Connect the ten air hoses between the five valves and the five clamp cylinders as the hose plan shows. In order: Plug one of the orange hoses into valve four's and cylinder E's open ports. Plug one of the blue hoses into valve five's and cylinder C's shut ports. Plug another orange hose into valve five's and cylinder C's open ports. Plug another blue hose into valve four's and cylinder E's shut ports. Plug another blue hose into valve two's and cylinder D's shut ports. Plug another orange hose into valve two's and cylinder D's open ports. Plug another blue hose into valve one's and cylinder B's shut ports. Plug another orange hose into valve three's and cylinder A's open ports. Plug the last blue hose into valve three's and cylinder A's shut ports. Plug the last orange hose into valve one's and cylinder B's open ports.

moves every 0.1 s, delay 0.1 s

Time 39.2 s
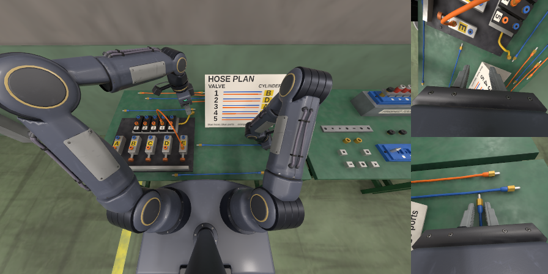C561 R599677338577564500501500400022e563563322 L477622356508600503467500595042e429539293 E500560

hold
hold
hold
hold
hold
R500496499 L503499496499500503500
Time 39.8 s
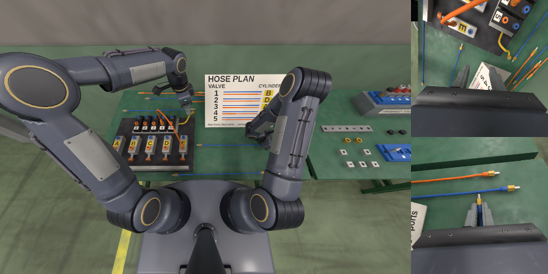C561 R599677338577564500500500400010e563563322 L477622356508600503467500595042e429539293 E500560

R499493499 L507500492498501506500
R497488499501499502500 L512503486497504510500
R495482499501499505500 L516507482496505513500
R491475499500499510500 L522515479495507516500
R486469499500500514500 L526524478495509518500
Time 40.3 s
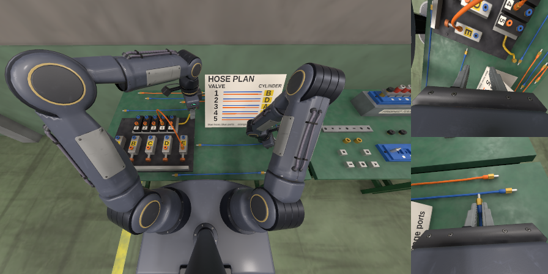C561 R598671338573568501501500400010e564558318 L483625350493600498473500596042e435539296 E500560

R482465499499499519500 L527534480496510518500
R477462499499499524500 L527542481497511518500
R476461498499499527500 L524547483498511516500
R476461499499499528500 L521549486499510513500
R479463500499500528500 L515545489500508510500
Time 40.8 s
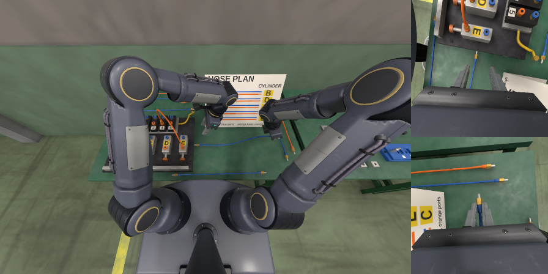C561 R587652338542591501503500400010e575540291 L496645341462592496491500600042e459548308 E500560

R482466500499501527500 L510541492500507508500
R487472499500502523500 L503532494500505505500
R491478500500502519500 L499524496500503502500e510515509
R494484500500502514500 L496515498
R496490500500501509500 L496510499500500500500
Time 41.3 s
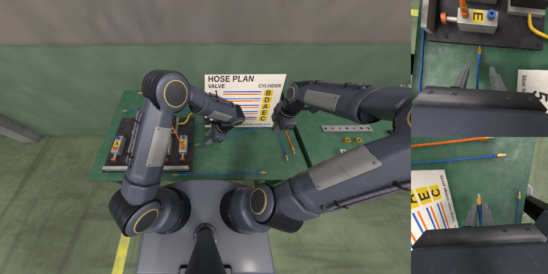C561 R580638338503600500501500400010e581536273 L500663338452588500500500600042e474559315 E500560

R498494499500500505500 L497504499
hold
hold
hold
hold
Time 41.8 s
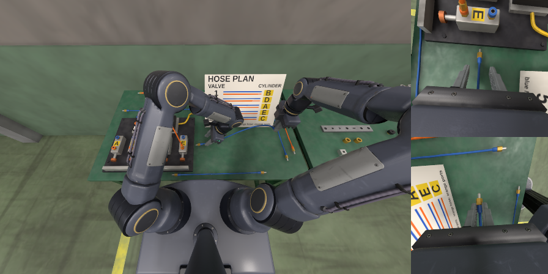C561 R580636338496600500501500400010e581536271 L499664338452588500500500600042e474560315 E500560

hold
L498499499
R498499499
hold
hold
